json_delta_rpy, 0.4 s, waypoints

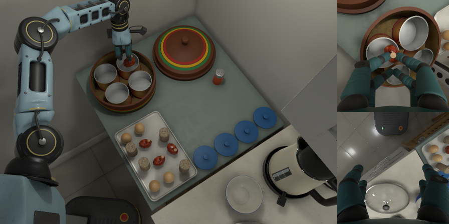R 348 16 1098, 0 0 -100, 0 100 0, 112, tips 19 -66 131, 19 66 131, -19 66 131, -19 -66 131. L 168 688 977, 3 -26 -97, 13 -96 26, 7, tips 18 12 131, 19 -11 131, -19 -6 129, -19 7 129. Base. Camera 382 92 1898, -3 38 -93, 100 8 0

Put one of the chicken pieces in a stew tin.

{"right": {"position": {"x": 0.3, "y": -0.1, "z": -0.1}, "rotation": {"roll": 0.1, "pitch": 0.0, "yaw": 0.0}}, "left": {"position": {"x": 0.6, "y": -0.1, "z": -58.8}, "rotation": {"roll": 0.0, "pitch": 0.1, "yaw": 1.0}, "grip": 0.00, "thumb": {"thumb_x": 0.0, "thumb_y": -6.6, "thumb_z": -2.3}, "index": {"index_x": 0.0, "index_y": 10.4, "index_z": -4.3}, "middle": {"middle_x": 0.0, "middle_y": 4.2, "middle_z": -1.8}, "ring": {"ring_x": 0.0, "ring_y": -4.9, "ring_z": -1.9}}, "base": {"forward": 0.0, "left": 0.1, "turn_left": 0.0}}
